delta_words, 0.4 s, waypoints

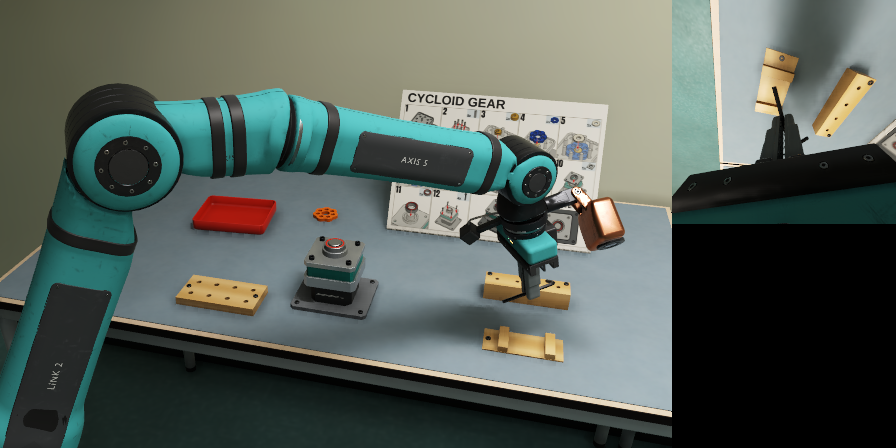R 310 643 922, 22 97 7, -25 -1 97, 4. Camera 749, 0 49 87, 100 1 0

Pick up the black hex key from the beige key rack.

R left 8 up 3 away 38 tipnear 24 ccw 15 tipright 12 close 4
